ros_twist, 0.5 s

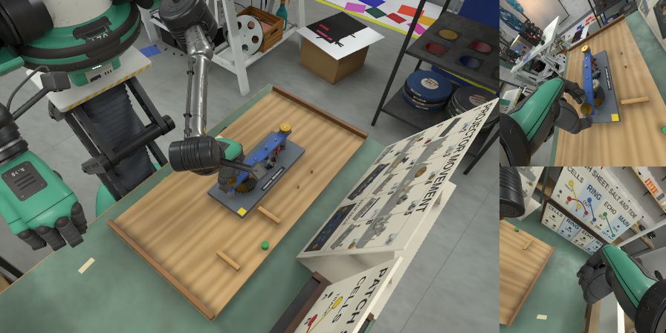R 531 -280 263, 0 0 -100, 100 0 0, 0, tips 21 44 80, 17 48 124, 6 44 75, -10 40 66, -22 38 59. L 533 13 101, 0 0 -100, 45 -89 0, 35, tips 15 -22 124, 24 -71 125, 7 -71 125, -10 -40 66, -21 -39 60. Base. Camera 875 -282 724, -43 44 -79, 71 70 1

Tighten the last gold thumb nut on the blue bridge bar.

right_twist: {linear: {x: 0.000, y: 0.000, z: 0.000}, angular: {x: 0.00, y: 0.00, z: 0.00}}
right_gripper: {position: 0.000}
right_thumb: {thumb_x: 0.000, thumb_y: 0.000, thumb_z: 0.000}
right_index: {index_x: 0.000, index_y: 0.000, index_z: 0.000}
right_middle: {middle_x: 0.000, middle_y: 0.000, middle_z: 0.000}
right_ring: {ring_x: 0.000, ring_y: 0.000, ring_z: 0.000}
right_little: {little_x: 0.000, little_y: 0.000, little_z: 0.000}
left_twist: {linear: {x: 0.000, y: 0.000, z: 0.000}, angular: {x: 0.00, y: 0.00, z: 0.00}}
left_gripper: {position: 0.025}
left_thumb: {thumb_x: 0.000, thumb_y: -0.011, thumb_z: 0.000}
left_index: {index_x: 0.000, index_y: 0.012, index_z: 0.000}
left_middle: {middle_x: 0.000, middle_y: 0.012, middle_z: 0.000}
left_ring: {ring_x: 0.000, ring_y: 0.000, ring_z: 0.000}
left_little: {little_x: 0.000, little_y: 0.000, little_z: 0.000}
cmd_vel: {linear: {x: 0.000, y: 0.000}, angular: {z: 0.000}}
